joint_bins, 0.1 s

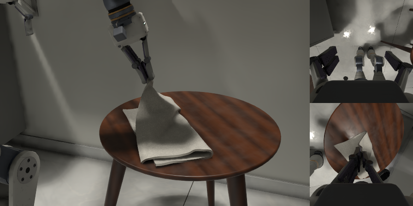R joints 126 70 46 132 -127 -80 62, 300 -365 582, 6 -35 -93, 15 -92 36, 4. L joints 131 24 65 123 88 67 -83, 329 66 653, 0 0 -100, 0 -100 0, 120. Torso joints 321. Camera -475 -666 874, 86 31 -41, 33 -94 -2

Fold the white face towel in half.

117 110 128 122 125 125 145 3 128 128 128 128 128 128 128 255 128
